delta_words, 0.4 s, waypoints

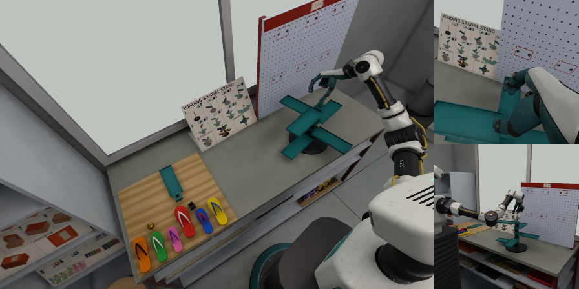R 382 676 766, -38 90 -23, -52 -1 85, 54, tips 15 12 124, 23 81 126, 6 81 125, -10 40 66, -21 39 59. Base. Camera 1025, -10 79 60, 99 12 0

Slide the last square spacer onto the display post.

R right 2 tipaway 0 close 1t500500500i500500500m500501499r500500500l500500500 B501505509
